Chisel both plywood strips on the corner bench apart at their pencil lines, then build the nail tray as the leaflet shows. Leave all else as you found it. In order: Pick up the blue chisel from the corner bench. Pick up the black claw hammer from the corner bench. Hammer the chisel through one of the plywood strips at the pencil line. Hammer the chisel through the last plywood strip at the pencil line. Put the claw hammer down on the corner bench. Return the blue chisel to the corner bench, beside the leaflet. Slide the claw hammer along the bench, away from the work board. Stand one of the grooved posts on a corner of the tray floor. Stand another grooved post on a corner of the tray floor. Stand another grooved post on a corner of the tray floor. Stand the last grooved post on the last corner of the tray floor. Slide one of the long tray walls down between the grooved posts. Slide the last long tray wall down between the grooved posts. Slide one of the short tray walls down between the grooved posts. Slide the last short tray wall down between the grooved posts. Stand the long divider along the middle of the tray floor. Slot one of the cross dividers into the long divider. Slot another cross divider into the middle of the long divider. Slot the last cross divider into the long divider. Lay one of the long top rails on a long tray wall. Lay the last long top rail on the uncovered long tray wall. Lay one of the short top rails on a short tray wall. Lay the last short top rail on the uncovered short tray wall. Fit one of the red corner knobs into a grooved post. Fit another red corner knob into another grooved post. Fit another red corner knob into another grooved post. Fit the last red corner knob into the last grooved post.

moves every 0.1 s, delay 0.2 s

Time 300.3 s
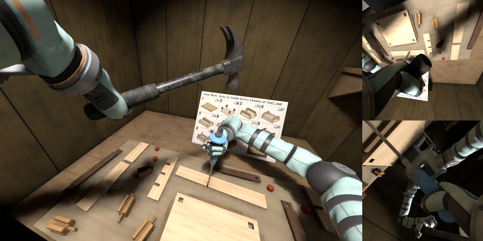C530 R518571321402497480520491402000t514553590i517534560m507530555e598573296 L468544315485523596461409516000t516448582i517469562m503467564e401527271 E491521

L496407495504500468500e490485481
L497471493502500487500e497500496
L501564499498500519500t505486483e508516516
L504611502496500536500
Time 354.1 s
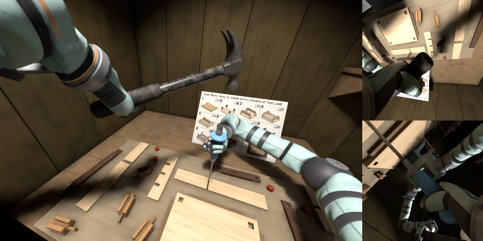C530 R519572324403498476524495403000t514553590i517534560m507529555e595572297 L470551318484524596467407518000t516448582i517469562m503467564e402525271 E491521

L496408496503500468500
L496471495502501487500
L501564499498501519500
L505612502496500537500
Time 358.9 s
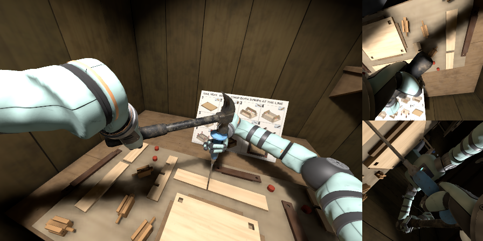C531 R519572323403498476524494403000t514553590i517534560m507529555e594571296 L471540318487525596457411517000t515448581i517469562m503465565e399521265 E491521

L502565499498501519500
L505612501495500537500
L503519502499500506500
L500407501503500467500e486487480
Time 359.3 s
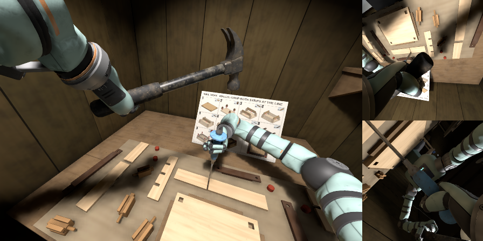C530 R519572324403498476524495403000t514553590i517534560m507529555e595572298 L471544318487525596460410518000t516448582i517469562m503466564e403524271 E491521

L495408496503500468500e489489483
L495471494502500487500
L501565499498500519500
L506612502495500536500
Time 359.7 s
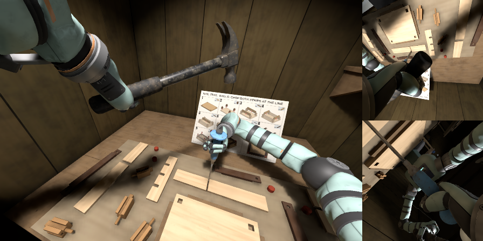C530 R519572323403499476524495403000t514553590i517534560m507529555e595572297 L470524318491525596441420516000t516448582i517469562m503467564e398521264 E491521

L504520502499500506500
L499407500503500468500
L495408495503500468500
L496471494502500487500
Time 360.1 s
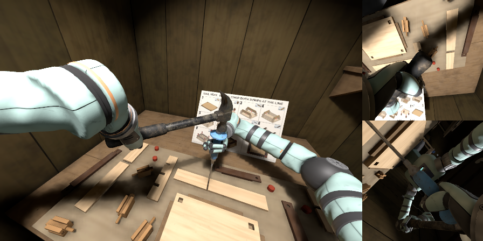C531 R519572323403498476524494403000t514553590i517534560m507529555e594571295 L470540318487525596457411518000t515448582i517469562m503465565e399521265 E491521

L501565499498501519500
L505612502496501537500
L503519502499500506500e507505507
L500407500503499468500e487486480
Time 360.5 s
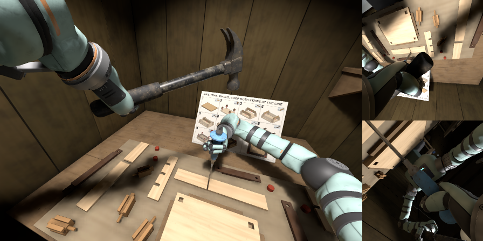C530 R519572324403498476524495403000t514553590i517534560m507529555e595572297 L470550318485524596467407518000t516448582i517469562m503466564e402525270 E491521

L495408496503500468500e489486481
L496470494502501487500e495500495
L501565499498500519500e508514515
L505612502496500536500e522521529
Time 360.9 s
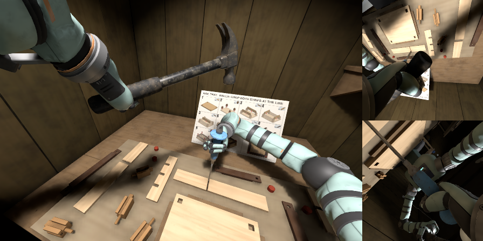C530 R519572323403498476524495403000t514553590i517534560m507529555e595572297 L470525318492525596442420516000t516448582i517469562m503467564e398520265 E491521

L503520502499500505500e505505506
L499407500503500468500e485485478
L495407496503500469500e490485481
L496470494502500487500e497500496
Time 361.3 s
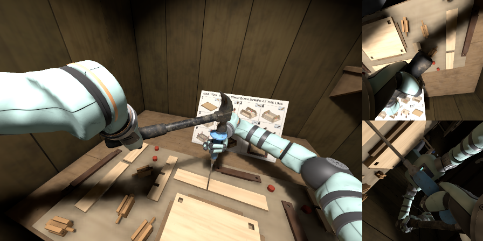C531 R519572323403498476524494403000t514553590i517534560m507529555e594571296 L470541318487525596457411518000t515448581i517469562m503465565e399521265 E491521

L502564499498501518500
L506612502496501536500
L503520502499500506500
L499407500503499468500
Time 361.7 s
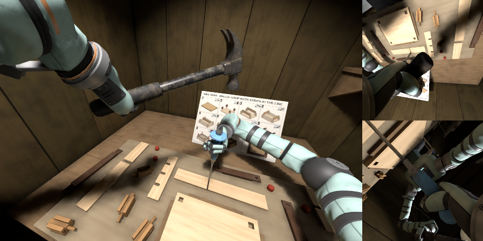C530 R519572324403498476524495403000t514553590i517534560m507529555e595572298 L471544318487525596460410518000t516448582i517469562m503466564e402525271 E491521

L495408495503500469500
L496458494502501483500
hold
hold
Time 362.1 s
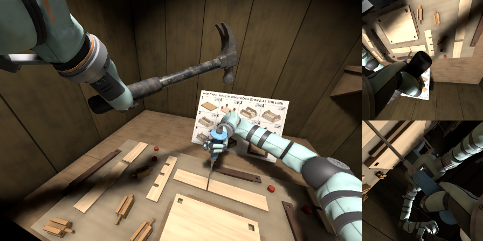C530 R519572323403498476524495403000t514553590i517534560m507529555e595572297 L470523318493526596440421516000t516448582i517469562m503467564e398520264 E491521

hold
hold
hold
Lt506486483
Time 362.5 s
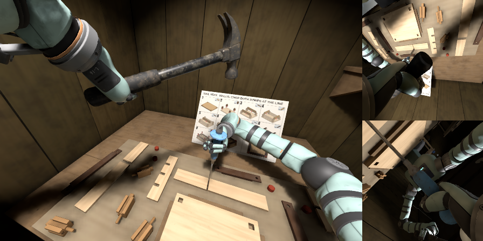C530 R519572323403498476524494403000t514553590i517534560m507529555e595571296 L470523318492526596441421516000t516448582i517469562m503466565e398520263 E491521

hold
hold
R500500499
R500497498500500501500
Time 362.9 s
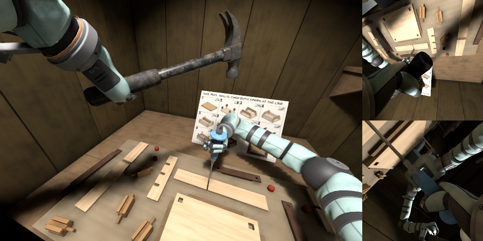C530 R519572323403498476524495403000t514553590i517534560m507529555e595572297 L470523318492525596441421516000t516448582i517469562m503466565e398520264 E491521

R499494497500500500500
R499491497
hold
hold
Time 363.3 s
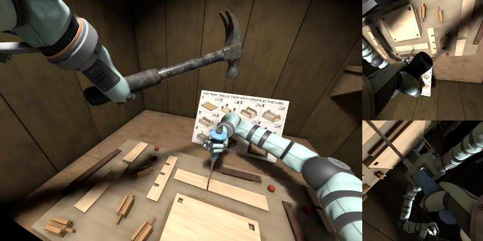C531 R518570322403499476524494403000t514553590i517534560m507529555e595571295 L470523317492525596441421516000t516448582i517469562m503466565e398519262 E491521

hold
hold
hold
hold
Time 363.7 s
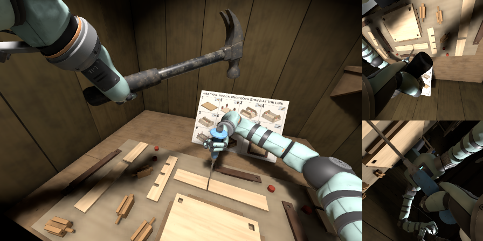C530 R518570322403498476524494403000t514553590i517534560m507529555e595571296 L470523317492525596441421516000t516448582i517469562m503466565e398519263 E491521

R490498494
R481497490
R477497489
R475498489
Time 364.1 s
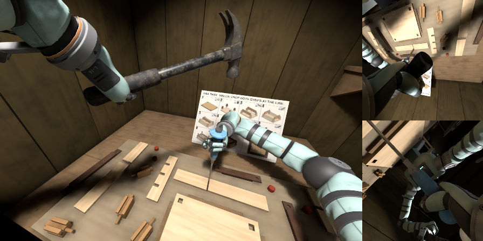C531 R514570321403498476524494403000t514553590i517534560m507529555e594571296 L470523317492525596441421516000t516448582i517469562m503466565e398519263 E491521

R475498489
R475498488
R476498488
R477499489
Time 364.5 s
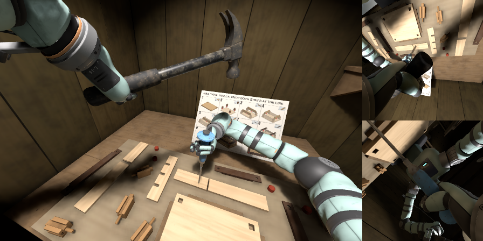C531 R504569317403498476524494403000t514553590i517534560m507529555e590573298 L470523317492525596441421516000t516448582i517469562m503466565e398519263 E491521

R485501492
R494504496
R499505499
R501504500
